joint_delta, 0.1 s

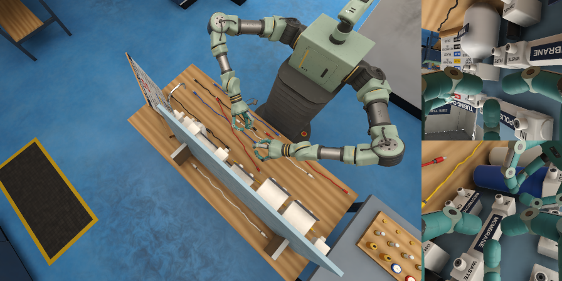R joints 111 44 -130 115 -39 1 162, 527 -56 290, 35 79 -50, 65 18 74, 21, tips 0 -20 132, 16 9 132, -16 9 132. L joints 109 36 -130 107 -80 2 125, 569 36 272, 38 -75 -54, 55 65 -52, 22, tips 0 19 133, 16 -9 132, -16 -9 132. Torso joints 380. Base. Camera 910 134 1301, -20 -26 -94, -70 72 -5

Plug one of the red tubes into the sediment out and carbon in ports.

R548454400525571411546503t500500500i501501501m499501501 L587399322522771335478502t500500500i501499501m499499501 B500500500
